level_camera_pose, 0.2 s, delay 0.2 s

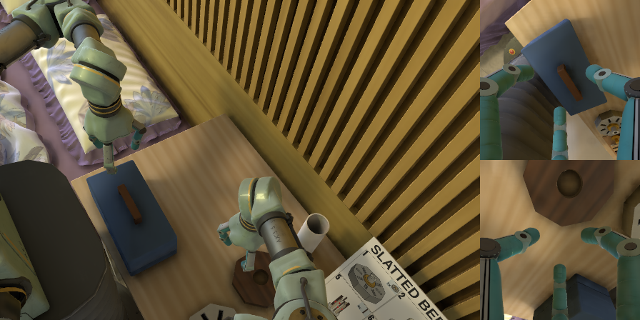R 122 882 362, 0 100 0, -80 0 -60, 57, tips 0 -36 146, 31 19 146, -32 18 146. L -179 752 517, 0 100 0, 84 0 53, 70, tips 0 43 147, 37 -22 147, -37 -21 147. Camera 1741, 11 82 57, 99 -13 0
R530720340500600500420500440057t500500500i500500500m500500500 L455688379500600500584500553070t500500500i500500500m500500500

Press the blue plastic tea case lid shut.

done
